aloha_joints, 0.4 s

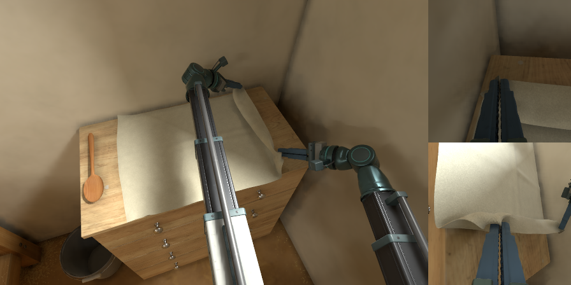R joints -24 80 80 52 -62 51, 596 258 962, 14 83 -54, 59 37 72, 2. L joints 36 182 188 56 -72 101, 844 517 962, 71 -45 -54, -54 -84 0, 2. Torso joints 602. Camera 68 258 1624, 56 26 -79, 44 -90 1
[0.630, 0.182, 0.188, 0.972, -1.256, 1.771, 0.03, -0.424, 0.080, 0.080, 0.911, -1.077, 0.899, 0.03, 0.602]

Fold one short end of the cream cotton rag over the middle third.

[0.736, 0.177, 0.183, 1.042, -1.337, 1.701, 0.05, -0.477, 0.099, 0.099, 1.031, -1.295, 1.168, 0.05, 0.602]
